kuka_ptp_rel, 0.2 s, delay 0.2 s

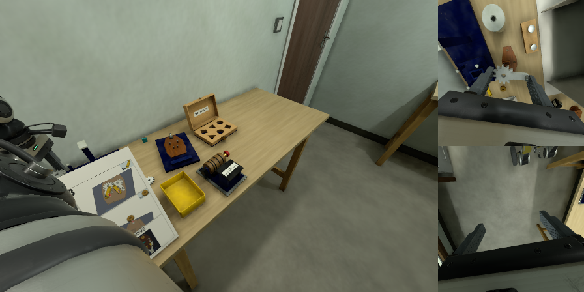R joints 153 64 -111 110 -51 115 -130, 301 -296 467, 0 0 -100, 0 100 0, 110. L joints 22 135 -86 108 136 -37 90, 89 593 163, 0 0 -100, -66 -75 0, 68. Torso joints 459. Base. Head 34 42. Camera 109 47 539, 62 42 -66, 57 -82 0

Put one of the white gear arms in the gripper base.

L: PTP_REL {A1 0.02, A2 -0.04, A3 -0.01, A4 -0.05, A5 0.00, A6 -0.02, A7 -0.02}
L: GRIP(58.0)
SET_base({forward 0.0, left 0.0, turn_left -4.73})
